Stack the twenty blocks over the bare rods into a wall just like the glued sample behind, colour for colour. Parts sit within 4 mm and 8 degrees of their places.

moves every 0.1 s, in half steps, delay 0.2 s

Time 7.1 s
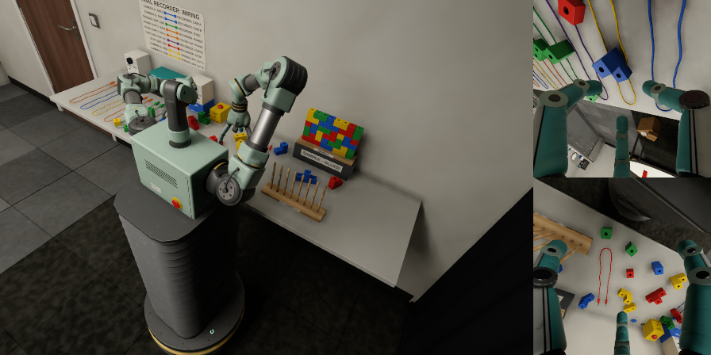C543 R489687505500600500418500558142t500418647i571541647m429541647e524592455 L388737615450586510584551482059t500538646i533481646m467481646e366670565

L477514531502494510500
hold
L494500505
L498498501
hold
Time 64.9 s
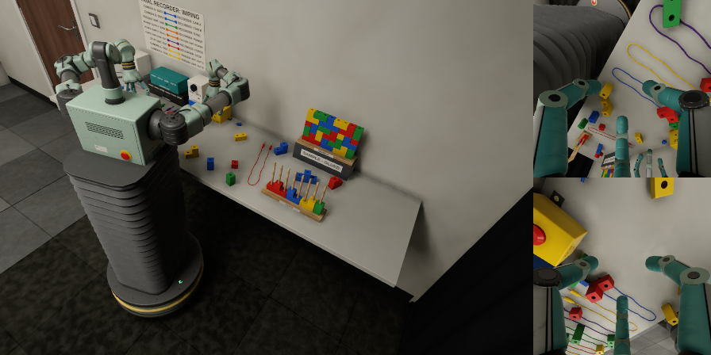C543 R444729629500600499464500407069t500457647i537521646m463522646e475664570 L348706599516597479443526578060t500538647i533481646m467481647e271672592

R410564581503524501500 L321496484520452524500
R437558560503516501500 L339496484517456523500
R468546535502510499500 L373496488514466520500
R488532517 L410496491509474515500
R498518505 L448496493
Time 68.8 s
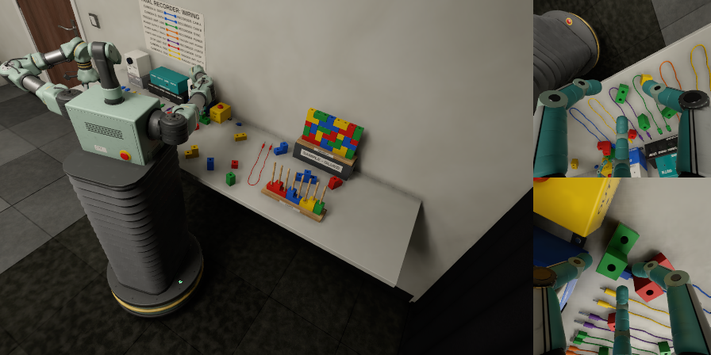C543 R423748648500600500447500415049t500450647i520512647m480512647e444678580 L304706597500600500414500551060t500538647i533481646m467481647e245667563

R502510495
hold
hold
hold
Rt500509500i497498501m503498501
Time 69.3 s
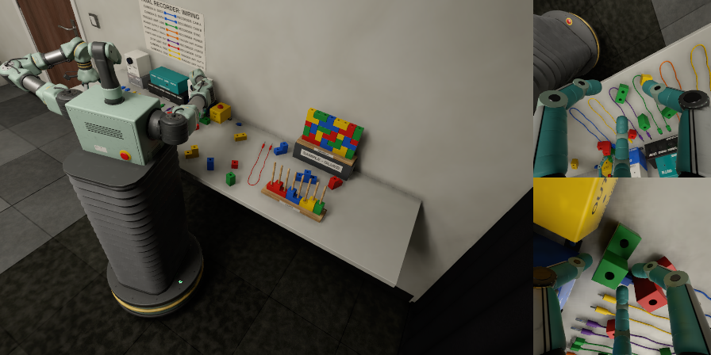C543 R423752648500600500447500415048t500450647i520512647m480512647e444680580 L304706597500600500414500551060t500538647i533481646m467481647e245667563

hold
Rt500509500
Rt500508500i496498500m504498500
Rt500508500i496498499m504497499
Ri496497499m505497499
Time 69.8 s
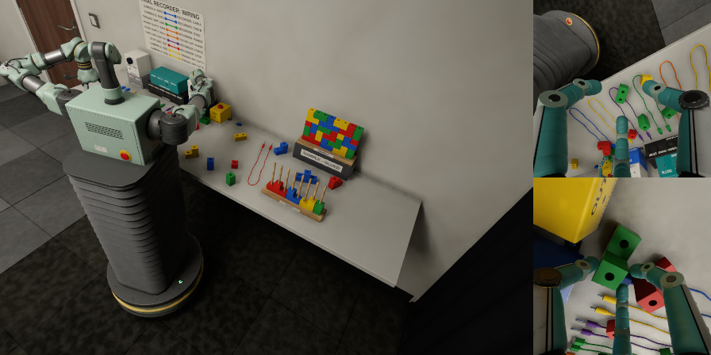C543 R423752648500600500447500415037t500460647i517510648m483510648e444680580 L304706597500600500414500551060t500538647i533481646m467481647e245667563

Rt500508500i496497499m505496499
Rt500509499
Rt500511498i497496499m504494498
Rt500512497i497494499m505492497
Ri497493498m504491497
Ri497491497
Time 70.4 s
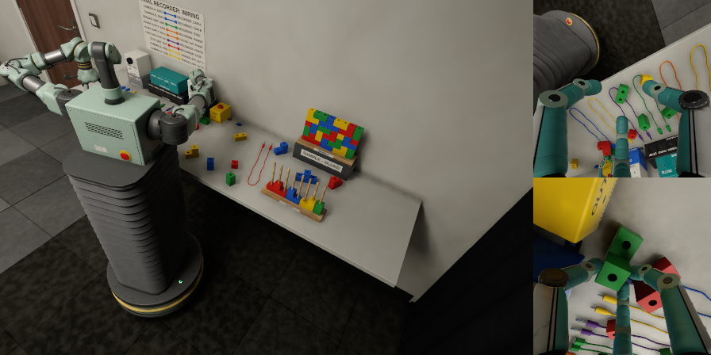C543 R423752648500600500447500415030t500464648i513509648m487509648e444680580 L304706597500600500414500551060t500538647i533481646m467481647e245667563

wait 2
R502484495
R501468493500502500500
R505438487500510500500
R510414473500522500500
R519408451500546500500
R530420427500570500500
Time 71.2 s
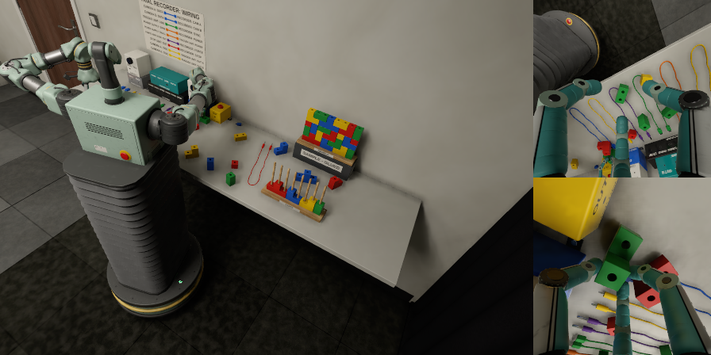C543 R423747647500600500445500416029t500463648i513508648m487509648e447675580 L304706597500600500414500551060t500538647i533481646m467481647e245667563

R541446404499596503500
R548470390499610503500
R547486388499614503500
R544494396498606501500
R534496416498586501500
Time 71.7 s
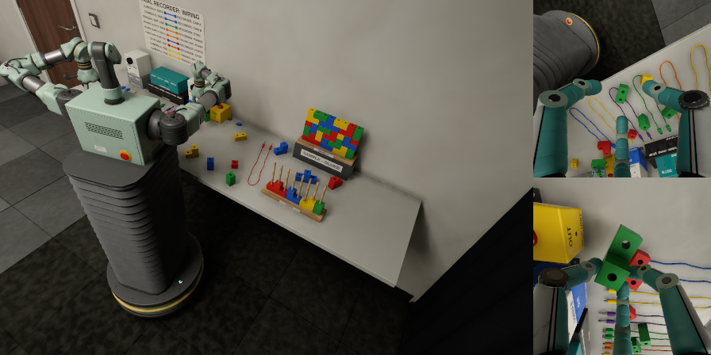C543 R430735630499600501408499461029t500463648i513508648m487509648e471669572 L304706597500600500414500551060t500538647i533481646m467481647e245667563

R523496441498562501500
R514496463498536501500
R507498481
hold
hold
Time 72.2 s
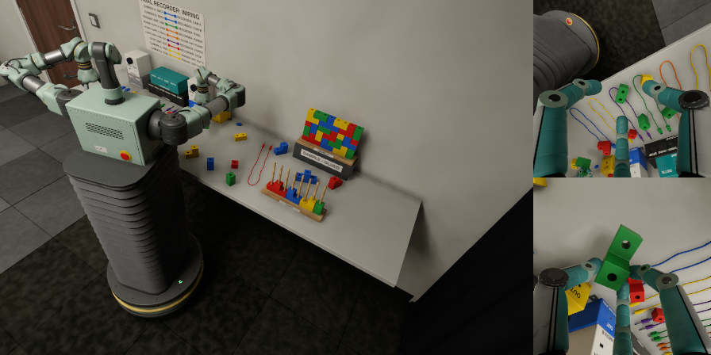C543 R435735619499600500400499500029t500463648i513508648m487509648e482671566 L304706597500600500414500551060t500538647i533481646m467481647e245667563

hold
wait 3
R502498499
hold
hold
hold
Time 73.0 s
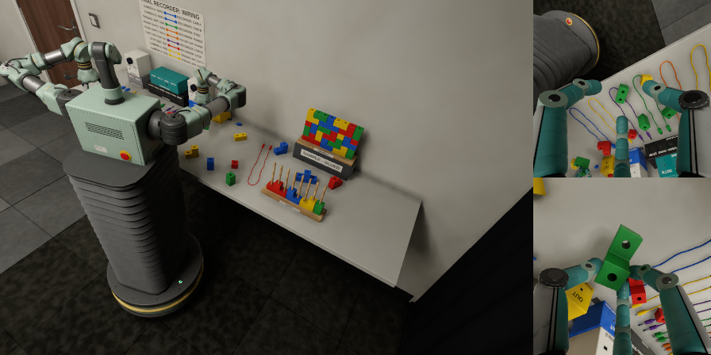C543 R435735619499600500400499502029t500463648i513508648m487509648e482671566 L304706597500600500414500551060t500538647i533481646m467481647e245667563

hold
B499496500
B497489500
B494481500
B491473500
B489466500
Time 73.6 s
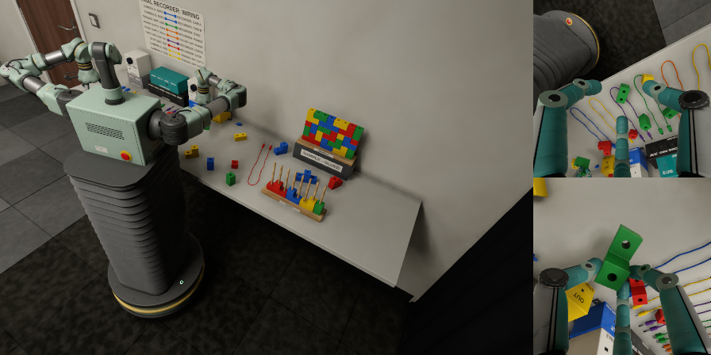C543 R438735618499600500400499502029t500463648i513508648m487509648e485671563 L306707595501600499414501550060t500538647i533481646m467481647e249667561

R504496494 B486458500
B484452500
B483446500
B482442500
B480437500
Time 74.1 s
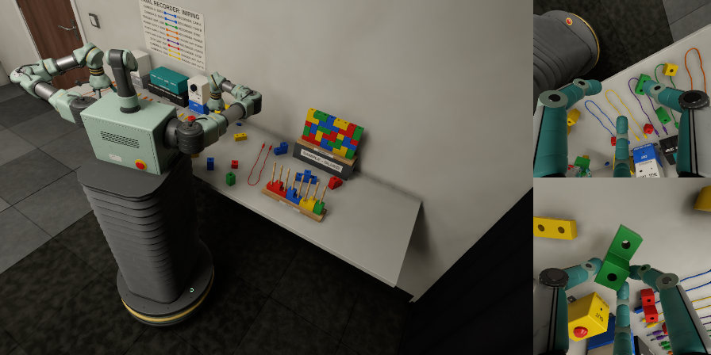C543 R458735605499600500400499502029t500463648i513508648m487509648e505671551 L327706582500600500414500551060t500538647i533481646m467481647e269667549

B478434499
B477431499
B477429500
B477428500
B477429500
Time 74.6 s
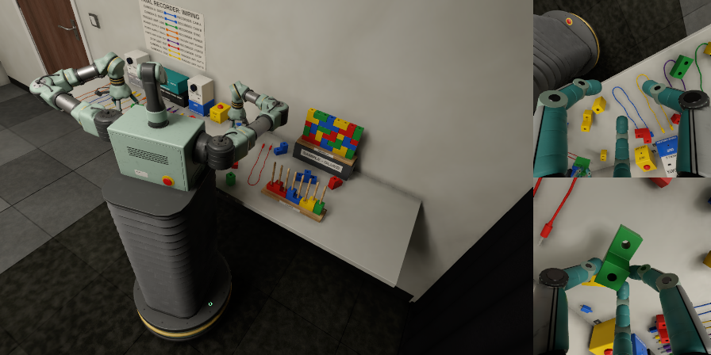C543 R489735585499600500400499502029t500463648i513508648m487509648e536671532 L357706563500600500414500551060t500538647i533481646m467481647e299667529

B478430500
B479432500
B480435500
B480440500
B482444500
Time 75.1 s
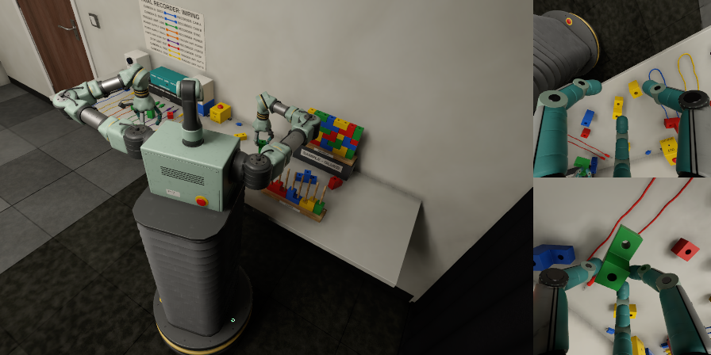C543 R523735564499600500400499502029t500463648i513508648m487509648e567671512 L392706541500600500414500551060t500538647i533481646m467481647e331667509

B484450499
B486456499
B487463500
B490469500
B493477500
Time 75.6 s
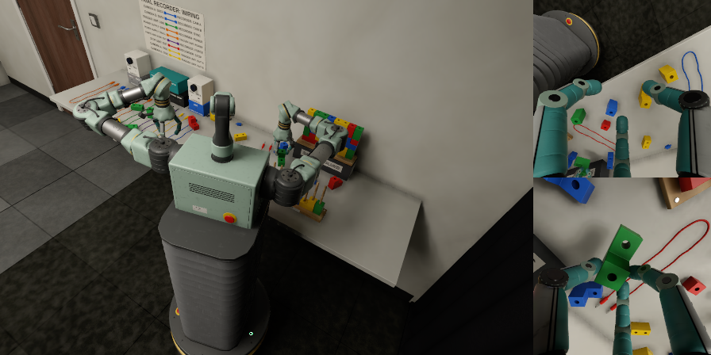C543 R543735551499600500400499502029t500463648i513508648m487509648e589671498 L412706529500600500414500551060t500538647i533481646m467481647e353667495

B496486500
B498494500
hold
hold
hold
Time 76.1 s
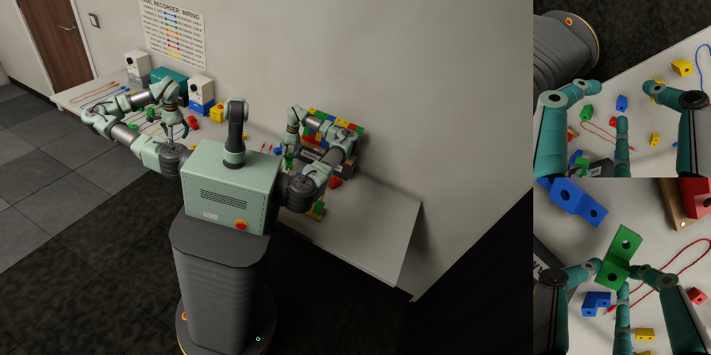C543 R549735547499600500400499502029t500463648i513508648m487509648e595671494 L418706525500600500414500551060t500538647i533481646m467481647e359667492

hold
hold
hold
hold
hold
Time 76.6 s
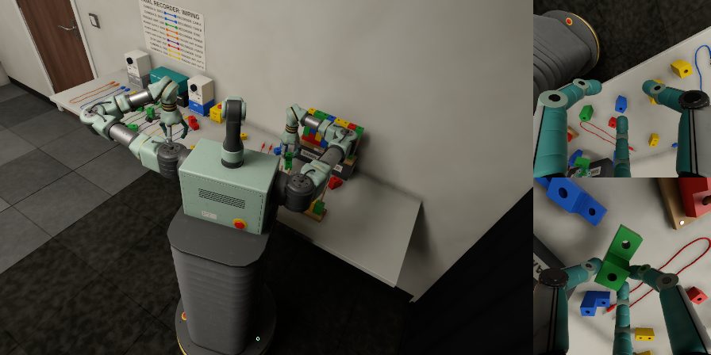C543 R549735547499600500400499502029t500463648i513508648m487509648e595671494 L418706525500600500414500551060t500538647i533481646m467481647e359667492

hold
hold
hold
hold
R503492492500490500500 L499496503t500504500i503498500m497498500
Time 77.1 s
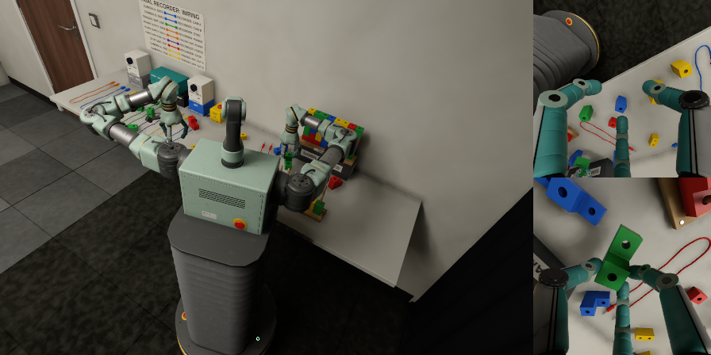C543 R548735547499600500400499502029t500463648i513508648m487509648e595671494 L417706525500600500414500551060t500538647i533481646m467481647e359667492

R507484486500476500500 L494498511
R512468473500448500500 L488498526
R517454461500422500500 L482500541
R522438448500394500500 L475508556
R527428439500376500500 L471520566
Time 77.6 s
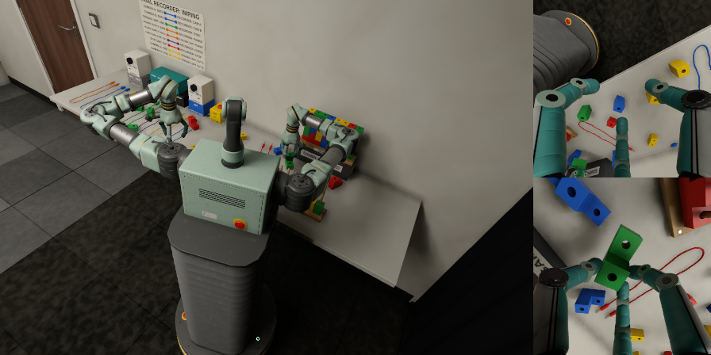C543 R550732545499600500402499481029t500463648i513508648m487509648e597668492 L416707529500600500414501551067t500542647i536480646m464479647e359667492

R529422434500364500500 L468538574
R528420432498358501500 L467554577
R530420431498356501500 L465566578
R529420429498356501500 L465574578
R529420429498356501500 L465576578
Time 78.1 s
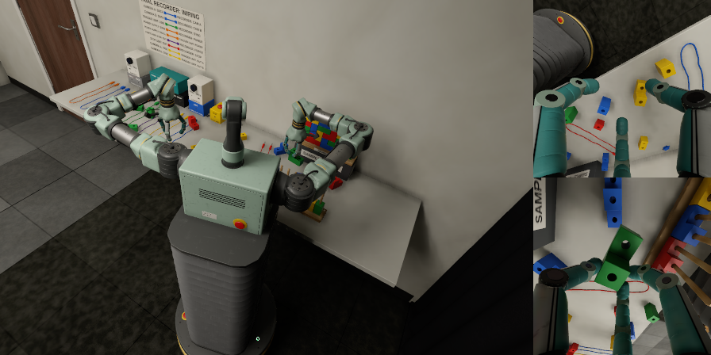C543 R555718533500600499450499413029t500463648i513508648m487509648e605654484 L410714543501600499414501551067t500542647i536479646m464479647e361670495

R529422429500356500500 L465578576
R529430429500356500500 L465578578
R531440428500354500500 L465578576
R531456428497354499500 L469578572
R532470430497354499500 L472578564
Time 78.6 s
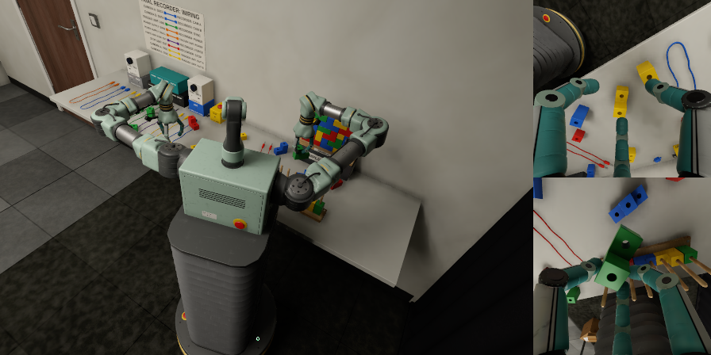C543 R560704520500600499541499409029t500463648i513508648m487509648e612642473 L403729558501600499414501551067t500542647i536479646m464479647e364675500

R530484431499356498500 L479572549
R530492431500356500500 L485564534
R529496429500354500500 L491548519
R529496429500354500500 L496534506
R529498429500354500500 L501516502503498501500
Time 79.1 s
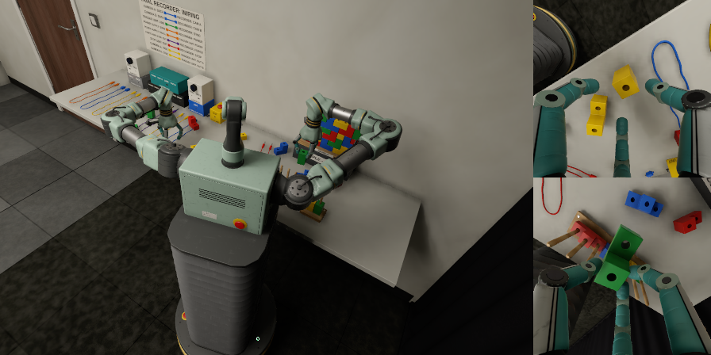C543 R565701508502600500598498481029t500463648i513508648m487509648e618638461 L399743568501600499414501551067t500542647i536479646m464479647e369680504

R530498431499358498500 L501508497
R527498435499366498500
R526498442499380498500
R518498454498406501500
R514498467498432501500e512498468
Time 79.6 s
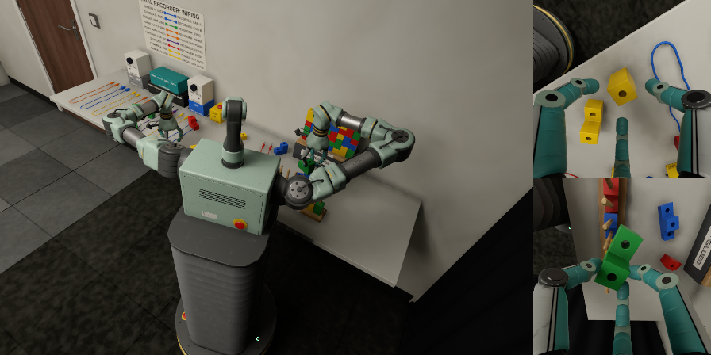C543 R570701495502600502575497566029t500463648i513508648m487509648e624639449 L399746569500600500413500550067t500542647i536479646m464479647e369681505

R509498481500460500500
hold
R502498495500492500500
hold
L501496497
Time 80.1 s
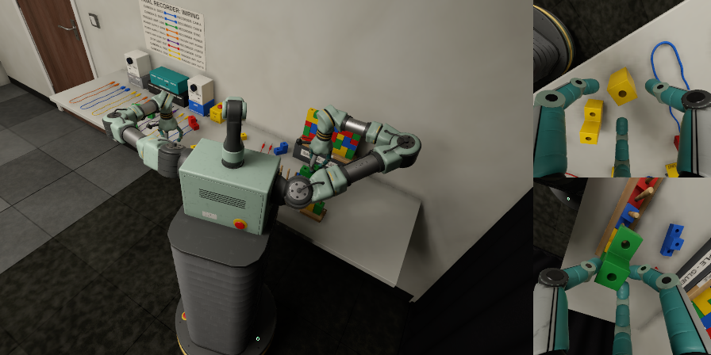C543 R572701491501600502552498585029t500463648i513508648m487509648e625638444 L399746569500600500413500550067t500542647i536479646m464479647e369681505

hold
hold
hold
hold
L499494498
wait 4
